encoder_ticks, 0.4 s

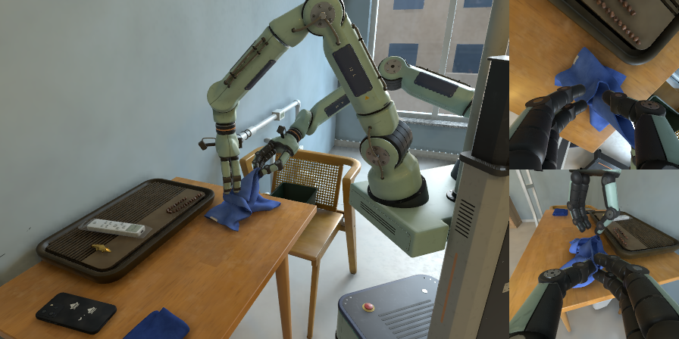R joints -34 78 25 74 37 41 -35, 350 506 852, -43 81 -40, 88 47 0, 0, tips 0 -9 178, 15 8 179, -15 8 179. L joints 33 5 -28 113 -24 53 106, 265 641 859, 0 0 -100, 100 -9 0, 26, tips 0 25 176, 15 -24 178, -15 -23 178. Torso joints 399. Camera -782 873 1384, 87 -26 -41, -30 -95 -4
1661,2935,2328,2885,2464,2510,1652,0,0,-9,178,15,8,179,-15,8,179,2426,2109,1730,3335,1779,2646,3253,26,0,25,176,15,-24,178,-15,-23,178,399

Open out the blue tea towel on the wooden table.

1661,2934,2328,2886,2465,2509,1651,0,0,4,172,15,-3,174,-15,-3,174,2457,2093,1728,3351,1786,2637,3032,26,0,25,177,15,-24,178,-15,-24,178,399
